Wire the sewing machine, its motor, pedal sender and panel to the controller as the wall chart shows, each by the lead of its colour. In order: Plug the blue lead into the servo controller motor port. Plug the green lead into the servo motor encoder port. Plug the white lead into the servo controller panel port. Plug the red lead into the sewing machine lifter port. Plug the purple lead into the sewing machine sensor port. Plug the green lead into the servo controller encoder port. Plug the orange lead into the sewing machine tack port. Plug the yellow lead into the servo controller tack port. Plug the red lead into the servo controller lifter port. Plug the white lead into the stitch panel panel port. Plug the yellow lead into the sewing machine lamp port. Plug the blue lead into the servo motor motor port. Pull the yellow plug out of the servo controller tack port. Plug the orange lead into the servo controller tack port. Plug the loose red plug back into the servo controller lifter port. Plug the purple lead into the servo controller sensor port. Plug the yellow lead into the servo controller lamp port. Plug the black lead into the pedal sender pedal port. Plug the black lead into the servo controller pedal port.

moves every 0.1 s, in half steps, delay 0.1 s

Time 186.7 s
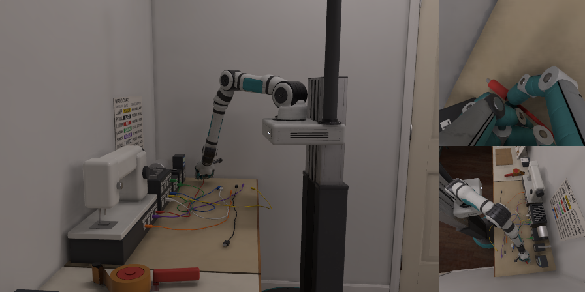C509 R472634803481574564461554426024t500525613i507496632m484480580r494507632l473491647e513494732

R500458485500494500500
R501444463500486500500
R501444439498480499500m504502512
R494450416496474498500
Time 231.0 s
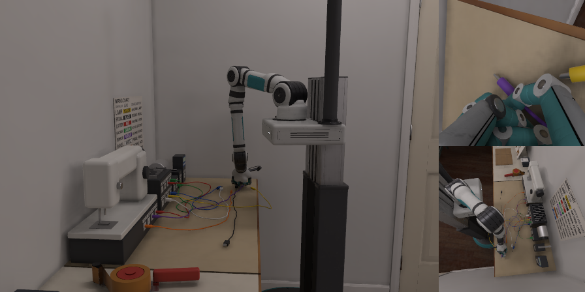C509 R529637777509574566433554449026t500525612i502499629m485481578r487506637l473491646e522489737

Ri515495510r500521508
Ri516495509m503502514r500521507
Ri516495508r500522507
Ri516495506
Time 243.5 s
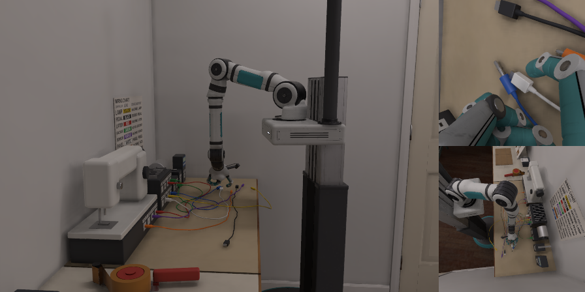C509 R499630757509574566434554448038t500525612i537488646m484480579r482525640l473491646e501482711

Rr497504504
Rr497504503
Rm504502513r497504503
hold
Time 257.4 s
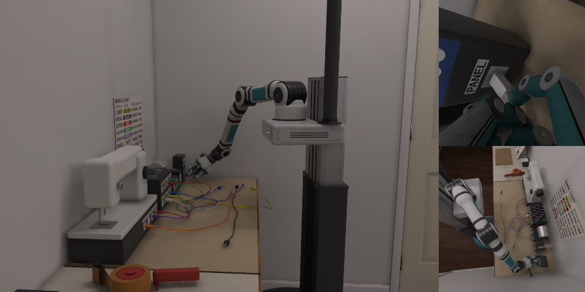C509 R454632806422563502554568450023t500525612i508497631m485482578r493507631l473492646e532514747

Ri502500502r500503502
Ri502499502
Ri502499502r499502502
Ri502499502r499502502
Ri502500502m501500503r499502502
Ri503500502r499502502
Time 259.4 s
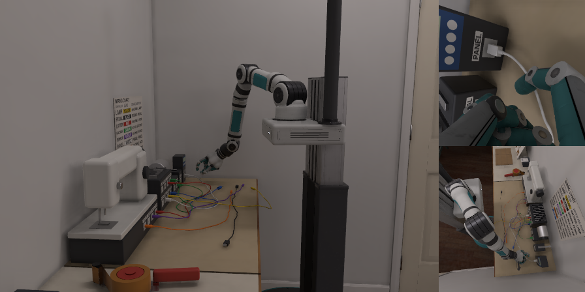C509 R474621793432566533529565430031t500526610i519494639m485482576r488517638l473493646e532483742

R545486459496538498500i502499501r499502501
R544488461499538497500i502500501r498502501
R541486462499540497500i502500501
R542486460496540498500i502500501
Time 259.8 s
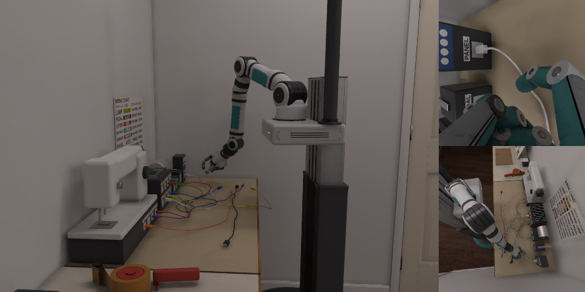C509 R482619786442567547512563423033t500526611i520493640m485482575r487519639l473493646e530477738

R542486460496540498500i502499501r499502501
R540488459498538499500i502499501r499502501
R539488458498538499500i502499501r499502501
R540488461497540501500i502499501r498502501
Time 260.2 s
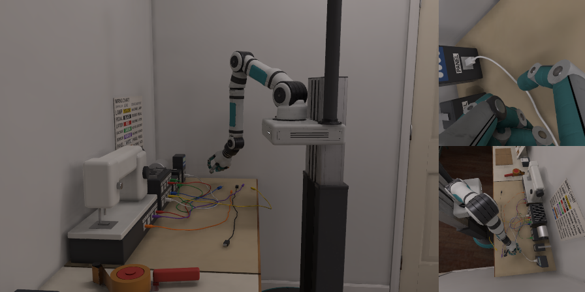C509 R493616777460569561487561422034t500526610i523493641m485482576r485521640l473493646e523471730

R540488461497540501500i502499501
R540490459498538499500i502499501
R540488459498538499500i502499501r499502501
R542488460497540501500i502499501r499502501
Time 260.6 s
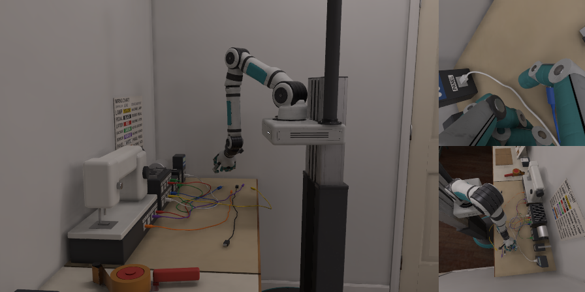C509 R502614768479570568466560428036t500526610i525492642m485482575r484523641l473493646e517468722

R544490461497540501500i502500501m500500502r499502501
R545490459496540500500i502500501r499502501
R544490456497538501500i502500501r498502501
R544488456497538501500i502499501m500500502
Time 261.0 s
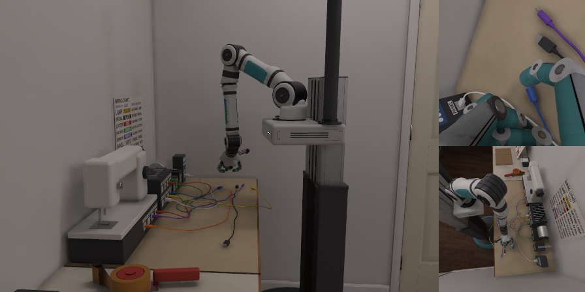C509 R512612760498572569446557439037t500526610i527491643m485482576r482525642l473493646e513465715

R546488455497538501500i502499501r498502501
R547488453497540503500i502499501
R548490451497538503500i502499501r499502501
R545492452497534501500i502499501
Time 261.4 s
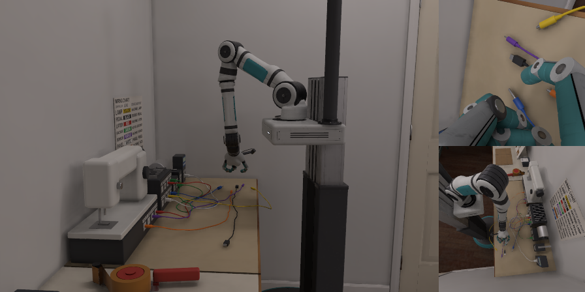C509 R521610751514573567431556453039t500526610i529491644m485482575r481526643l473493646e511462710

R540496459497528501500i502499501r499501501
R535500465500522500500i502499501r499501501
R528504473500514500500i502500501m500500502
R521506479i502500501m500500502r499501501
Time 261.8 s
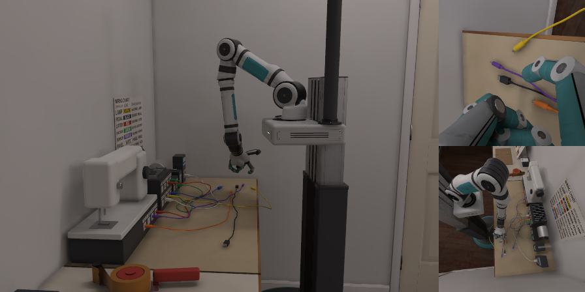C509 R530609741527574561422555469040t500527610i531489645m485482575r480528644l473493646e509461705

R512502488i502500501
R504500495500502500500i502499501r499501501
Ri502499501
Rr499501500
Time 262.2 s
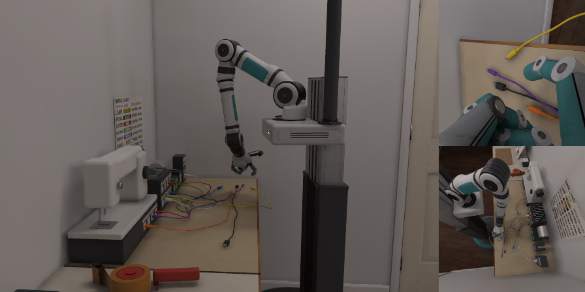C509 R532610739529574561421555471041t500527610i533489646m484482575r479529645l473493646e508462704

Rr499501501
Ri501500500
R502500501
Rr500501501
R502500501i501500500
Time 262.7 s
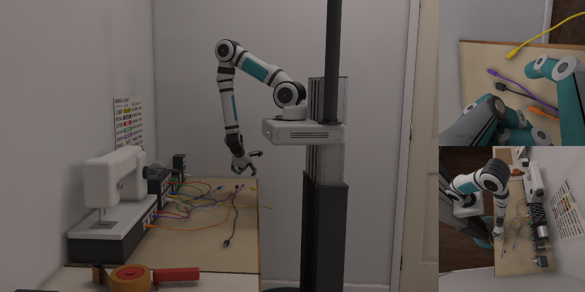C509 R532610739529574561421555471043t500527609i535489647m484482575r478531647l473493646e508462704

Rr500501500
hold
Ri501499500
R502490505500498500500
R502474514498494499500m500500502
R506468527499488497500i501500500m500500502
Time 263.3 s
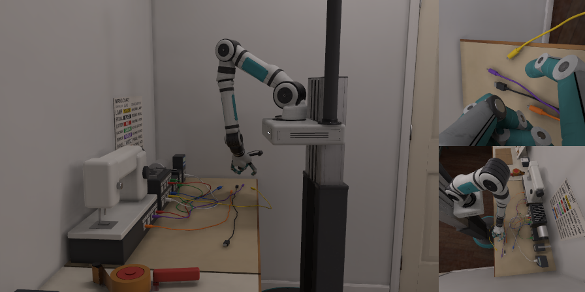C509 R532608740528574561422555469043t500527610i536488647m484482575r478531646l473493646e510460705

R510476542498482495500m500500502
R516488551499476493500
R520498557499470493500
R524504555497468492500
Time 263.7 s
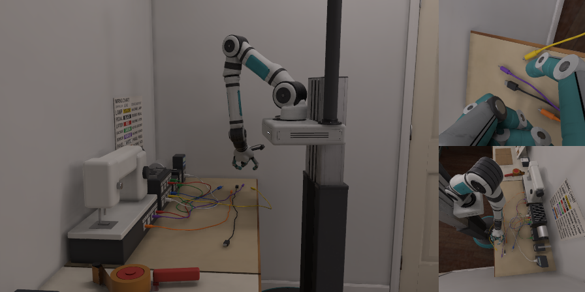C509 R534605750521574564431558456043t500527609i537488647m484482575r478531646l473493646e519457713

R524508548497468492500
R522512543499468493500
R520516538498468495500
R521520531499468497500
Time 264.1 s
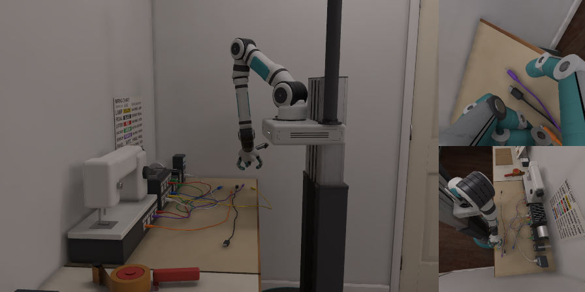C509 R539608760510575566447560440043t500527610i537488647m484482575r478531646l473493646e528459725

R522524525498468499500
R520526520497466501500m500500502
R518528514497466503500
R515532505498468505500
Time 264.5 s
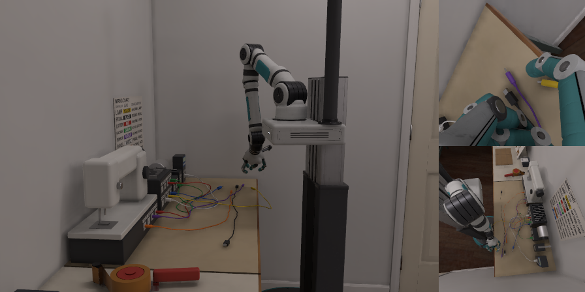C509 R542613765494576564463558428043t500527609i537488647m484482575r478531646l473493646e540465737

R514532498497468507500
R513532491498470510500
R509532484500472511500
R506536481500476511500
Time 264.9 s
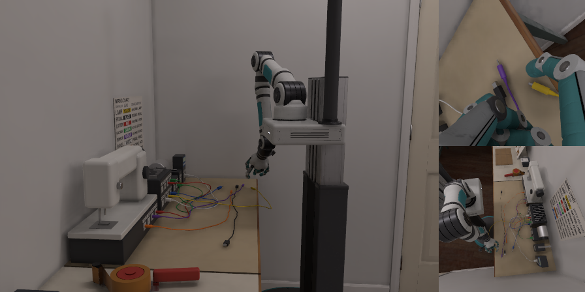C509 R544621763476576560477556420043t500527610i537488647m484482575r478531646l473493646e555474746

R505540480500480511500
R503538484499486508500
R500532489499492506500
R500522496m500500502
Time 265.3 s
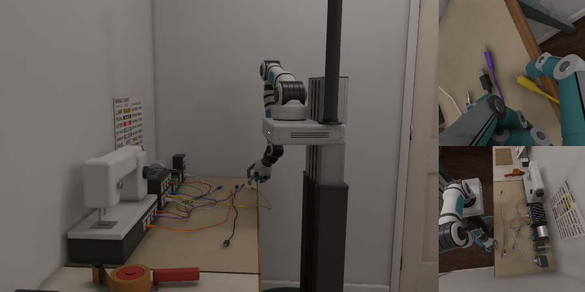C509 R544629760465575557482554418043t500527609i537488647m484482575r478531646l473493646e563484752

hold
hold
hold
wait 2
R499500497
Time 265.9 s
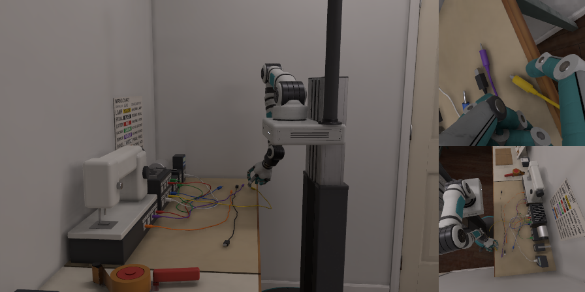C509 R544630760464574556482554418044t500527610i537488647m484482574r478531646l473493646e564486753

hold
R498498499
hold
hold
Ri499500500r500499500l500499500
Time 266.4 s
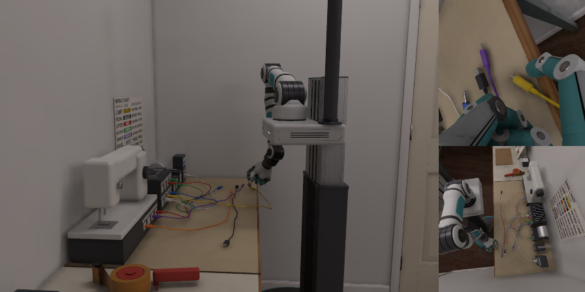C509 R544630760464574556482554418043t500527609i536488647m484482575r478531646l473492646e564486752

hold
Ri498501500r501498500
hold
Ri498501499
Rr501499499
Ri498500500m500500502r501499500
Ri498500500
Ri498500499r501498499
Ri498501499r501498499
hold
Ri498501499r501499499
R501502498i490503496m502500509r506492496
R502524496500496500500i490503496r506492496
